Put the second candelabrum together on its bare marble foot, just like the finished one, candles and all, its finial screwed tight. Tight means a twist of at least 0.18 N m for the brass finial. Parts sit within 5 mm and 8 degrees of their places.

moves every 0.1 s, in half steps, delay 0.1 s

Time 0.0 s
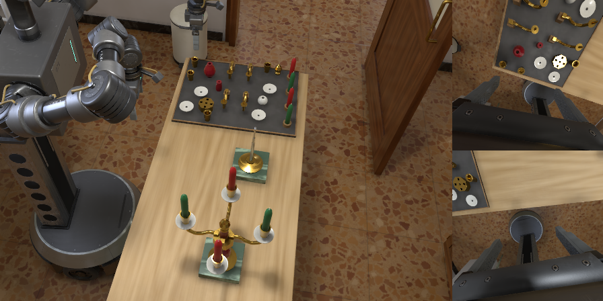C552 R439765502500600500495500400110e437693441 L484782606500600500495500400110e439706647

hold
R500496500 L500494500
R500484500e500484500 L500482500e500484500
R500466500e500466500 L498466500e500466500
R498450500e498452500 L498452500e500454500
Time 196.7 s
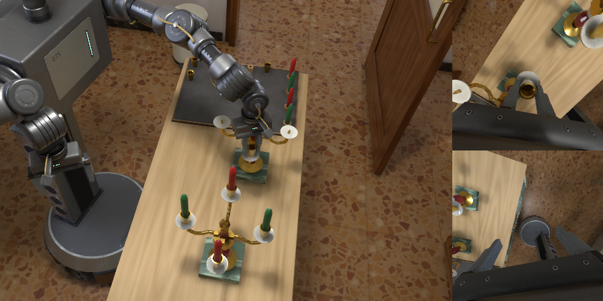C552 R409741409500600500406500467110e352667384 L530780469505599489404502473034e480706520

hold
hold
L498486500
L498464500
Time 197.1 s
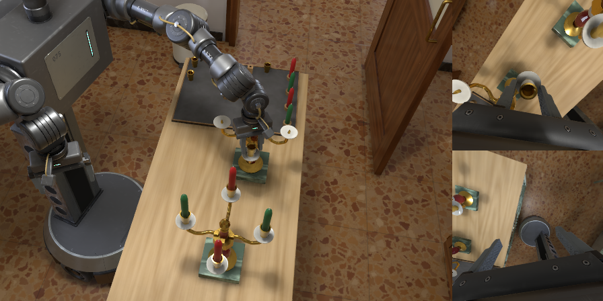C552 R409741410500600500406500467110e352667384 L530779469505599489404502473044e480705521

L495444511500502502500
L488436532500504502500
L479452562501510504500
L468480589501518506500e563444632
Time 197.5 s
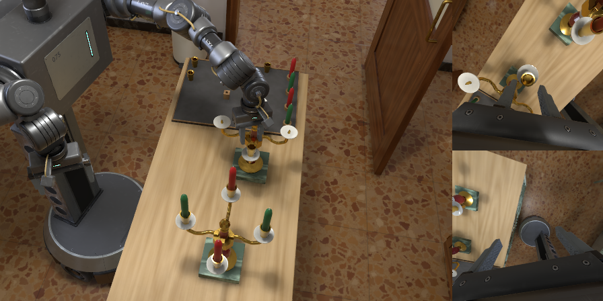C552 R409741409500600500406500467110e352667384 L528769473504599489403502475044e481698524

L463508606501528508500e559456645
L458522613499534510500e548470641
L453530612500538512500
L453534606498540512500
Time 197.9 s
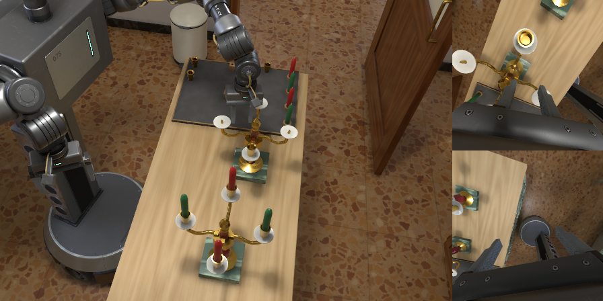C552 R409741410500600500406500467110e352667384 L521771494497599489400497495044e493689551

L454538604498540512500
L456542603496540513500
L458544605496538513500
L458544605496538513500
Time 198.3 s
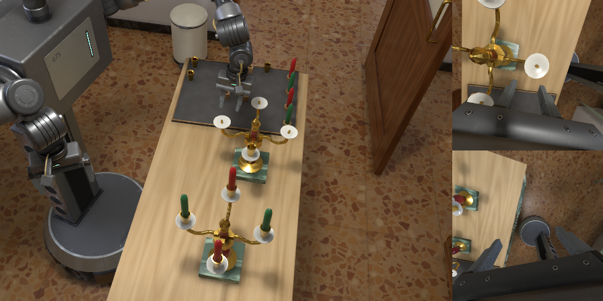C552 R409741410500600500406500467110e352667384 L511779517486598489404489526044e499692580

L460544605494538513500
L460544601492538513500
L460544603492538513500
L458542603492538511500
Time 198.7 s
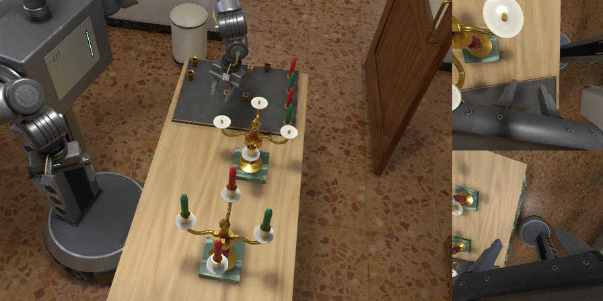C552 R409741410500600500406500467110e352667384 L504787535476596489414484548044e499696594

L458540605490538512500
L458540603490536512500
L458540603488536512500
L458540599488536512500e475542580
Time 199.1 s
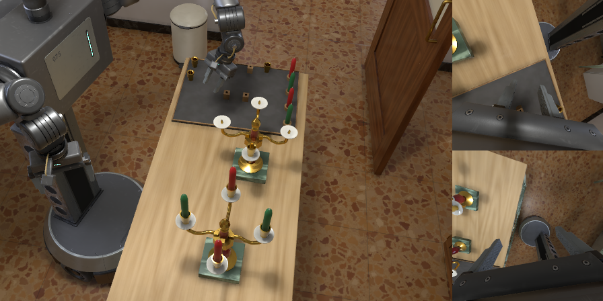C552 R409741410500600500406500467110e352667384 L495796559464593490433482572044e494703616

L458540599486536512500e471548579
L462542600485536510500
L462542602483536510500
L462542602483534510500
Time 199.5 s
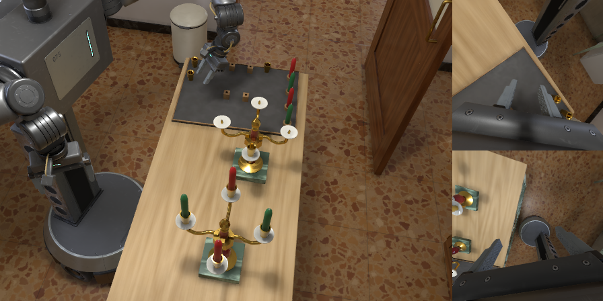C552 R409741410500600500406500467110e352667384 L487805579455589490455487588044e488711631

L460544603481534511500
L460544603481534511500e465536551
L462546600483530510500
L463550594487522508500
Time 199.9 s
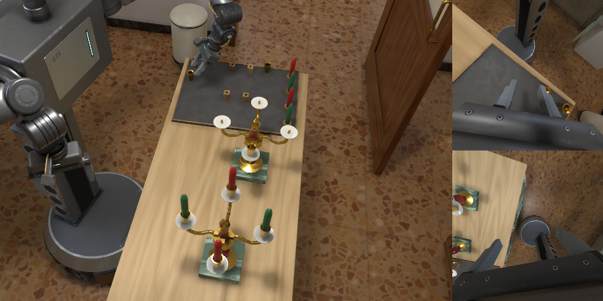C552 R409741410500600500406500467110e352667384 L480813598447584490474495597044e482716639

L471552579493516505500e477532525
L481546551496508503500e484530514
L490532528498504500500
L497514510
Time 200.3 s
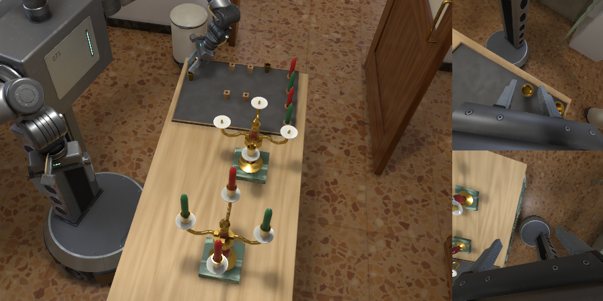C552 R409741410500600500406500467110e352667384 L474823612443581490484500599044e477724645

L500504502
L500500500
hold
L500502500
L500524500
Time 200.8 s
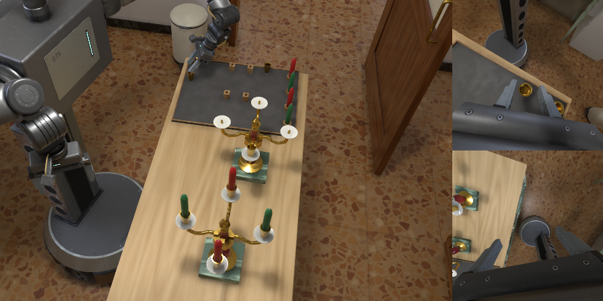C552 R409741410500600500406500467110e352667384 L474824612443582491484500599044e477724645

L500544500e510526486
L500548498e508532487
L500540498
L500526498
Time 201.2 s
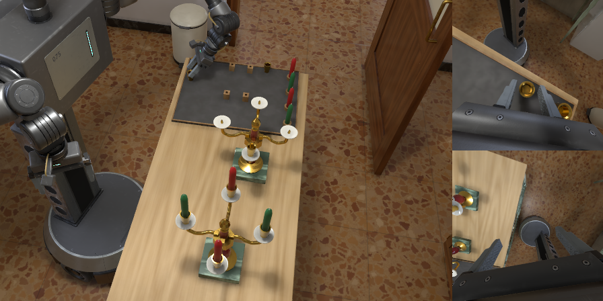C552 R409741410500600500406500467110e352667384 L474832612443582491484500599044e479729642

L498516500
hold
hold
hold
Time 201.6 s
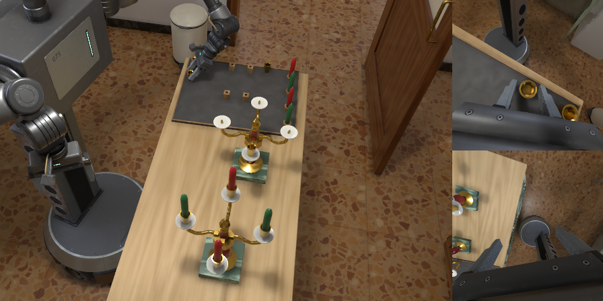C552 R409741410500600500406500467110e352667384 L474834612443582491484500599044e480730641

L500500500500500500475
hold
hold
hold
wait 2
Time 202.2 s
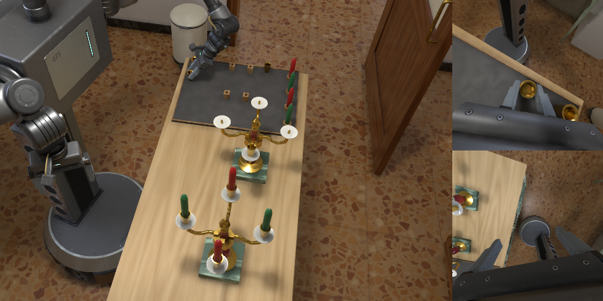C552 R409741410500600500406500467110e352667384 L474834612443582490484500599031e480730642

L500490500
L500476502
L503460493
L505452479
L507452465
